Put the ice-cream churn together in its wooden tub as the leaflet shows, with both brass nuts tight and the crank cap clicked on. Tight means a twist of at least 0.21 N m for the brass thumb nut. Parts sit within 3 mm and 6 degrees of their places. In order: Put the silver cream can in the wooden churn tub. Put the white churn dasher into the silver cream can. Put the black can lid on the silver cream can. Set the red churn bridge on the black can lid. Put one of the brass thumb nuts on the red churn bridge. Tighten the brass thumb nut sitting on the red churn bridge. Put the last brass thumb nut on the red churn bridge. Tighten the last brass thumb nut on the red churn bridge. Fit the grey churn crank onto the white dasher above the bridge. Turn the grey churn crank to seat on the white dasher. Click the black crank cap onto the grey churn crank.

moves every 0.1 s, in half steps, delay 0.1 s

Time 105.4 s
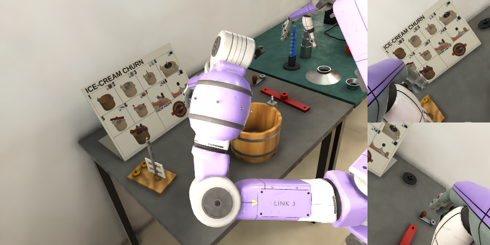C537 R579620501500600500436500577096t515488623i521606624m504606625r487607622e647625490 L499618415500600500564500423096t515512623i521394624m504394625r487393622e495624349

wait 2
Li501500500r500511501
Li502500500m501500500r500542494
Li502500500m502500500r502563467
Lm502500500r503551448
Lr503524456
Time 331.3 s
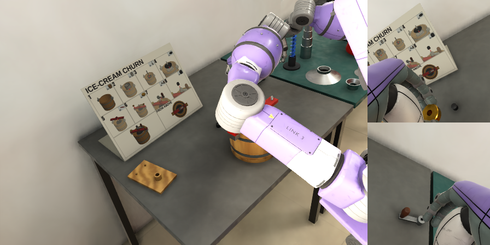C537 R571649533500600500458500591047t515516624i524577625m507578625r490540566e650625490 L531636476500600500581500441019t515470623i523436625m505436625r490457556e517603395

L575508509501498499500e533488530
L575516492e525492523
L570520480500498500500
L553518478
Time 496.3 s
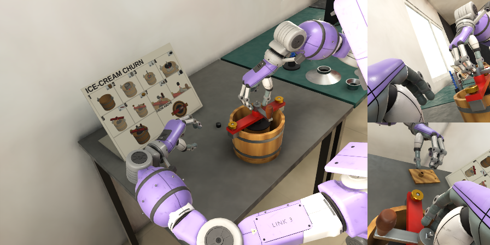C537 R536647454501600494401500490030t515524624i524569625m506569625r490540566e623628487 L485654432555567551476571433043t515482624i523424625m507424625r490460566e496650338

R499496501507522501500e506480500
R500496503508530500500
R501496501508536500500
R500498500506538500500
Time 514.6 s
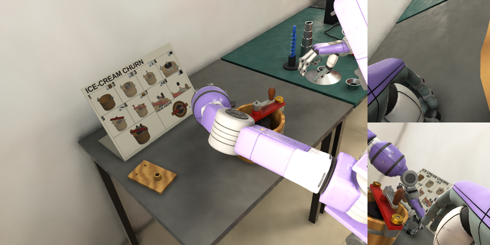C537 R584642479448585492415450515032t514523625i524570625m506570626r490540566e692652473 L506689490500600500482500402014t515469625i524440625m506439626r490460566e509622396

Lt503472488i498514495m499513493r500500497
Lt503470487i497514495m499514493
Lt502478492i498510497m500511495r500500497
Lt501481493i498509497m500510495r500500497
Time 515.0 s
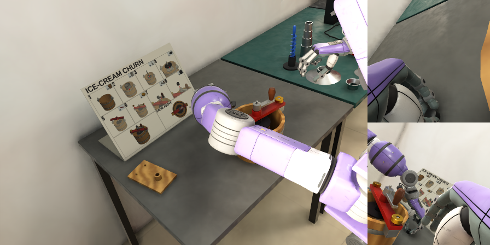C537 R584642479448585492415450515032t514523625i524570625m506570626r490540566e692652473 L506689490500600500482500402010t516466623i523442625m505440625r490460563e509622396

Lt501482493
Lt501483494i498508497m500509496r500500497
Lt501484494i499507497m500508496
Lt501485495m500508497r500499497
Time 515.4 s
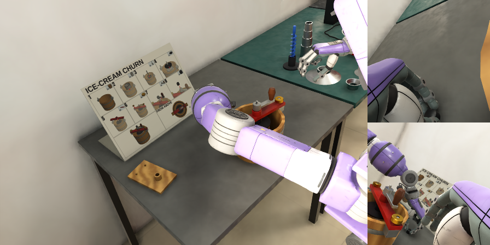C537 R584642479448585492415450515032t514523625i524570625m506570626r490540566e692652473 L506689490500600500482500402011t515467624i523442625m506440625r490459559e509622396

L500498500t501486495m500508497
L499486501t501485495r500499498
L499470501t501484495m500509496r500499499
L500450500
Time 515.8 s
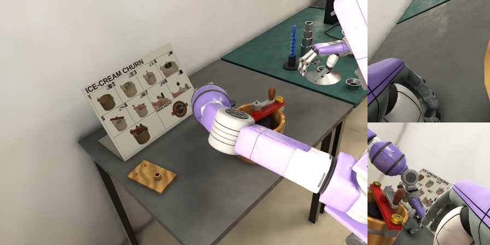C537 R584642479448585492415450515032t514523625i524570625m506570626r490540566e692652473 L505686490500600500482500402011t515467623i524442625m506439625r490458557e509621395

L500438500t501483494r500499499e507464495
L500434500
L501436499
L500436497
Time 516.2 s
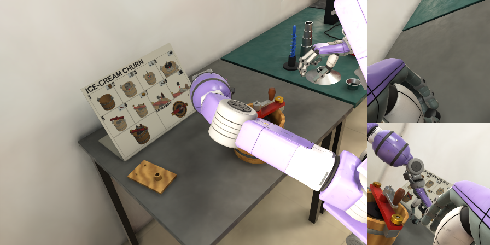C537 R584642479448585492415450515032t514523625i524570625m506570626r490540566e692652473 L506673490500600500482500402011t515467624i524442625m506439625r490457556e510614394

L501434496500498500500
L507436490500496500500
L513438485500494500500i498508497
L518438481499494499500m500510495e500468476
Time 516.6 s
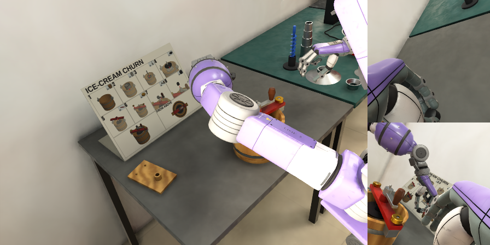C537 R584642479448585492415450515032t514523625i524570625m506570626r490540566e692652473 L507659488500600500485500401011t515467623i524442625m506439625r490457556e511607391

L519440476500492500500e495474473
L519442474500492500500t501481493i498509497m500511495e494474468
L521440474500492500500e494478471
L524444473499492499500t502478492i498510497m499512495e493488472
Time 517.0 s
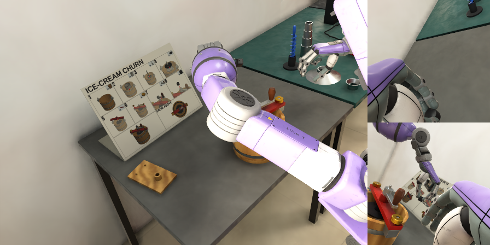C537 R584641479448585492415450515032t514523625i524570625m506570626r490540566e692652473 L511646482500600500491500400011t515467624i524442625m507439625r490457556e510601384

L527450470499492499500t501481493i498508497m499510495e492490473
L534460463500492500500t502479492i498510497m499512495e487494467
L538474456500492500500t502478491i498511496m499513494e483500463
L543490450499492499500t502477491e481506461
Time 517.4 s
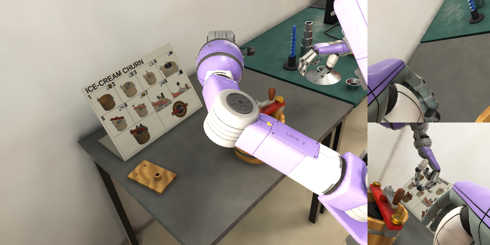C537 R584642479448585492415450515032t514523625i524570625m506570626r490540566e692652473 L519637473500600501498501400010t515466623i524442625m506439625r490457556e507600377

L546500450499492499500t502478491e480514466
L547504451499492501500t502479492i498510496m500512494e480522471
L544502451500492500500e482522473
L543500450499492499500t502481492i498509496e485522481
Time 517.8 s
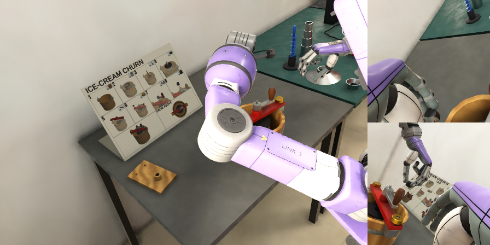C537 R584642479448585492415450515032t514523625i524570625m506570626r490540566e692652473 L528638464500600501503501400010t515466623i524442625m506439625r490457556e503604370

L543500450499492499500t502481493m499511495e487522485
L535502462499494499500i498508497e490520491
L526502472499496499500t502479492i498509497m499511495e494512495
L513500485t502478491m500512494
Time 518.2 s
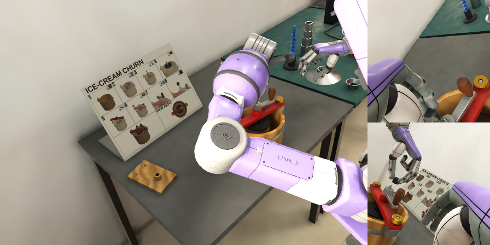C537 R584642479448585492415450515032t514523625i524570625m506570626r490540566e692652473 L535638455500600500508500400011t515467623i524442625m506439625r490457556e501608367

Lt502481493i498508497m500511495
Lt501486495i498506498m500509496
hold
hold
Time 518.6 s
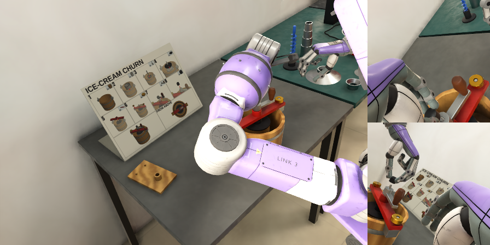C537 R584642479448585492415450515032t514523625i524570625m506570626r490540566e692652473 L536638455500600500509500400011t515467623i524442625m506439625r490457556e501608367

L503504500501500501500t501485495
L503508500506500503500
L503508500506500503500t502483495i499507498
L501506499506500503500i499507497
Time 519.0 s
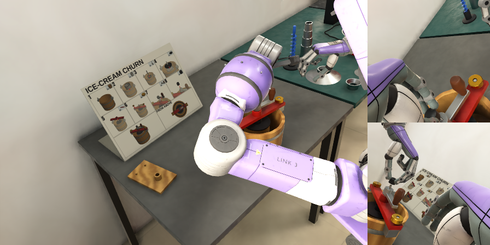C537 R584642479448585492415450515032t514523625i524570625m506570626r490540566e692652473 L536639455499600503508503400011t515467623i524442625m506439625r490457556e500608366

Lt502483494
L500502500i498507497
Lt501484494
hold
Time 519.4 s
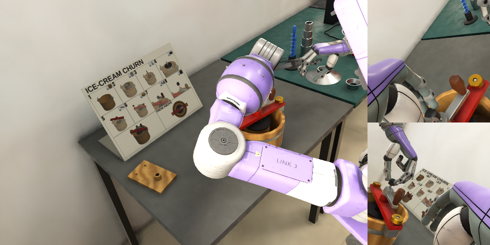C537 R584642479448585492415450515032t514523625i524570625m506570626r490540566e692652473 L536639455498600504508504400011t515467623i524442625m506439625r490457556e500609366

Lt502483494m499510496
L501500501
L501502501t502482493i498508497m499510495
L501504501
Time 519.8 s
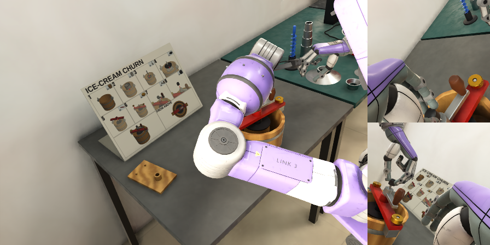C537 R584642479448585492415450515032t514523625i524570625m506570626r490540566e692652473 L536639455498600504508504400011t515467623i523442625m506440625r490457556e500609366

L500506500
L500506500t501481493i499509497m500511495
L500506500t501480493
Li499510497
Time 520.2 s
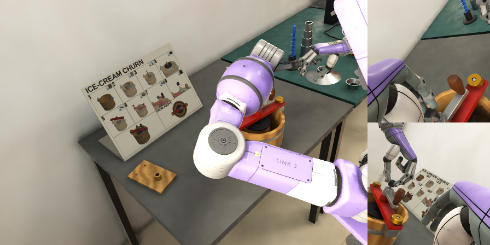C537 R584642479448585492415450515032t514523625i524570625m506570626r490540566e692652473 L537641455498600504508504400011t515467623i524442625m505440625r490457556e500609366

L500504500i498509497
hold
Lt502481493i498508497m500510495
Lt502482494m500510496
hold
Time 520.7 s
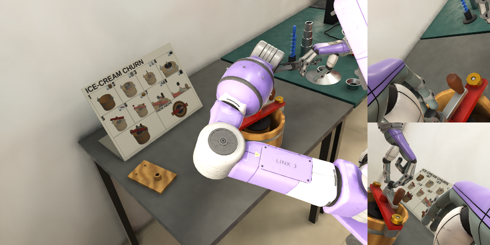C537 R584642479448585492415450515032t514523625i524570625m506570626r490540566e692652473 L537641455498600504508504400011t515467623i523442625m505440625r490457556e500610366

hold
L500502500t501483494i499507497
Lm500509496
L499504501t501484495
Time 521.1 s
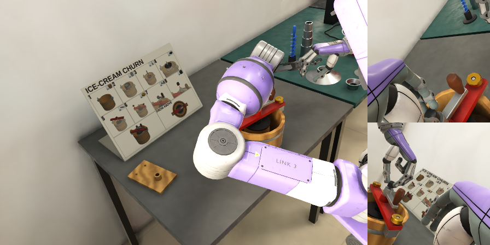C537 R584642479448585492415450515032t514523625i524570625m506570626r490540566e692652473 L537641455498600504508504400011t515467623i524442625m505440625r490457556e500610366

L499506501
L499506501t501483495
L499504501
L500506500t502481493i498507498m500510495
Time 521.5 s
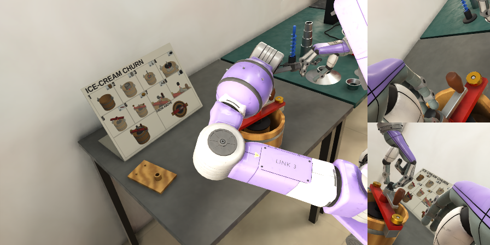C537 R584642479448585492415450515032t514523625i524570625m506570626r490540566e692652473 L536642455498600504508504400011t514467624i524443624m506440625r490457556e499610366

Lt502479492i498508498m500511495
L500506500t503477490i498509496m500512494
Lt503476490i498511496m500513494
hold
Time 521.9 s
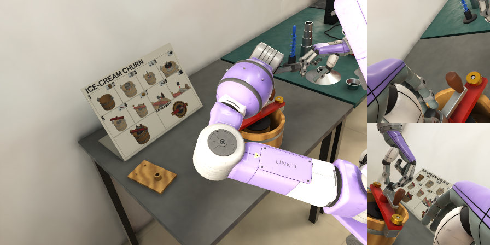C537 R584642479448585492415450515032t514523625i524570625m506570626r490540566e692652473 L536642455498600504508504400010t515467623i524443625m506440625r490457556e499610366

Lt503475490
L501506501
Lt502477491
L501508501
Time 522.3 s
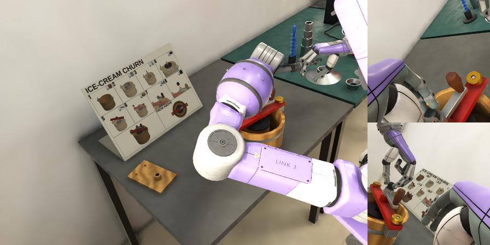C537 R584642479448585492415450515032t514523625i524570625m506570626r490540566e692652473 L536642455498600504508505400010t515467623i524443625m507440625r490457556e499610366

L500510500t502478492i498509497m499512495
L500512500t502479492i498508497m499511495
L500514500
L501514501t502480493
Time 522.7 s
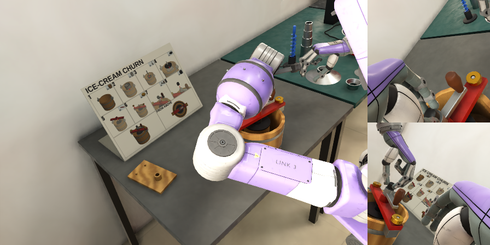C537 R584641478448585492415450515032t514523625i524570625m506570626r490540566e692652473 L536642455498600505508505400010t514467623i524443625m506440625r490457556e499611366

L501516501t503480493
hold
Lt503478492
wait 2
L500516503
L500518503
L500520503
hold
L500522503497500500500t503477491i498510496
L499524501
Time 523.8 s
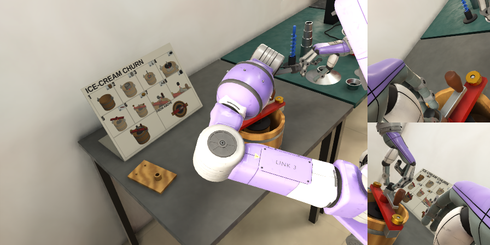C537 R584641478448585492415450515032t514523625i524570625m506570626r490540566e692652473 L537643455498600505509505401010t514467623i524444625m506440624r490457556e499611366

L499524501
L499526501t504475490m500512495
Lt504474490i497510496
L499522501
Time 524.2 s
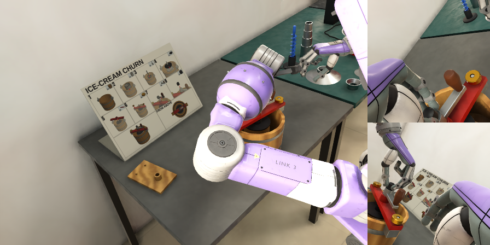C537 R584641478448585492415450515032t514523625i524570625m506570626r490540566e692652473 L537644455498600505509505401010t514467623i523445624m506440624r490457556e499611366

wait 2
L499520501
L499518501
L499514501
L499510501t503475490m499511496
L500506500
L499502499
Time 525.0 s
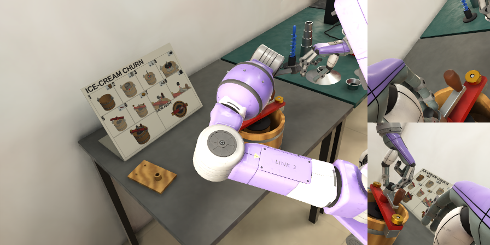C537 R584641478448585492415450515032t514523625i524570625m506570626r490540566e692652473 L537643455498600504509504400010t514467623i523444624m506440624r490457556e499611366

L499500499
L500496500t504477491m500512495
L500494500
L500494500t502484495i499507498m500508497
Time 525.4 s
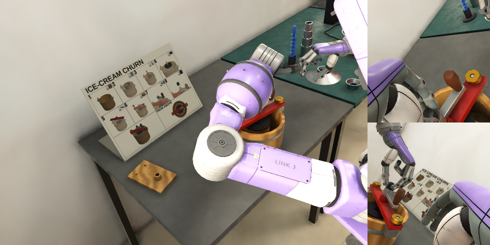C537 R584642479448585492415450515032t514523625i524570625m506570626r490540566e692652473 L537643455498600504509504400010t515467623i523444624m505440624r490457556e499611366

Lt501483494i499508497m500509496
L500496500t501480493i499509496m500510496
Lt501478492i498510496
L500498500t501479492i498509496m500510495
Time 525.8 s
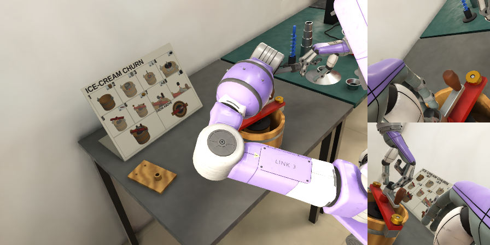C537 R584641479448585492415450515032t514523625i524570625m506570626r490540566e692652473 L536642455498600504509504400010t515467623i524444624m505440624r490457556e499611366

Lt501483494i498507497m500509496r500499500
L500500500t501487496i499506498m501507497
L500502500
L500504500
